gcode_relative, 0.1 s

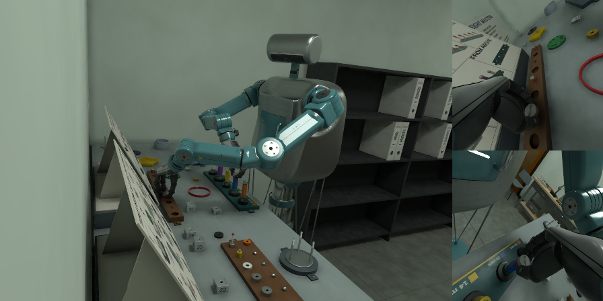R 303 80 104, 0 0 -100, -26 97 0, 18, tips 14 29 124, 24 61 125, 6 61 124. L 583 65 36, 0 0 -100, -50 87 0, 23, tips 14 -26 124, 24 -64 125, 6 -64 125. Base. Camera 837 1117 514, -40 -88 -26, -91 39 10

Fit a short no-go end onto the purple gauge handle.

T1 G91 G1 X0.0 Y0.0 Z0.0 A0.0 B0.0 C0.0 S2.9
T2 G91 G1 X0.0 Y0.0 Z0.0 A0.0 B0.0 C0.0 S8.2
